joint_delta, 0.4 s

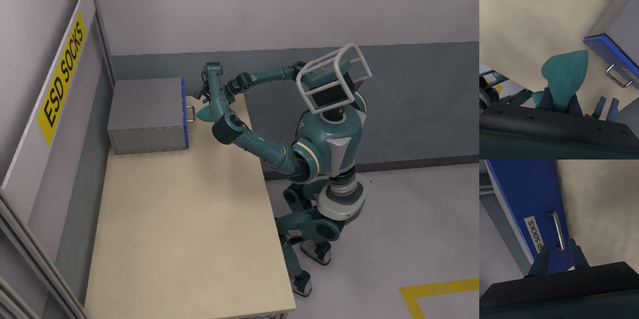R joints 92 21 -87 85 -113 43 -60, 614 61 935, 58 58 -58, -41 -41 -82, 37. L joints 137 36 -118 88 126 -95 112, 460 200 1040, 0 0 -100, 92 -39 0, 19. Torso joints 252. Base. Camera -316 1117 1993, 40 -58 -71, -80 -60 3

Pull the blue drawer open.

R458374490304523444416500 L500500500500500500498495 B500500500
